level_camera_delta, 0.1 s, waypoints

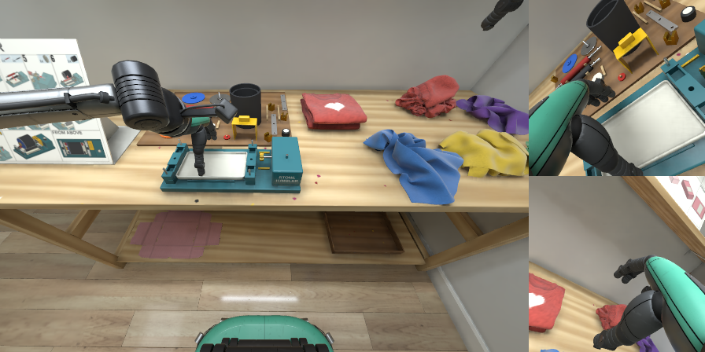R 327 19 369, 9 86 50, 15 -50 85, 86, tips 15 -4 125, 24 97 126, 6 97 126, -10 40 66, -21 39 59. L -143 299 330, -3 100 3, -2 3 -100, 96, tips 15 15 121, 21 -109 122, 4 -110 123, -13 -110 120, -28 -107 100. Base. Head 0 34. Camera 371, 0 76 65, 100 0 0

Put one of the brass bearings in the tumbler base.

R499499501500499500501t500500500m500500500r500500500l501500499 L500497500500500500500t500500500i500499501m500500500r500500500l500499500 B500500500
